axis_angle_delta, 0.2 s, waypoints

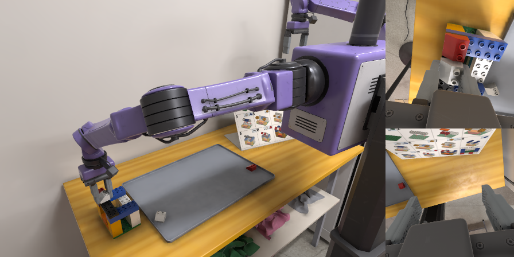R 495 -278 474, 0 0 -100, 0 -100 0, 94. L 350 668 116, 0 0 -100, 19 -98 0, 31. Base. Camera -330 700 640, 80 -42 -43, -47 -88 -2

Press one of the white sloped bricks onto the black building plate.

right position: 0.0 0.0 0.0
left position: 0.1 0.0 -0.8; rotation: 0.34 -0.90 0.26 0.1; gripper: 0.0
base: 0.0 0.0 0.0
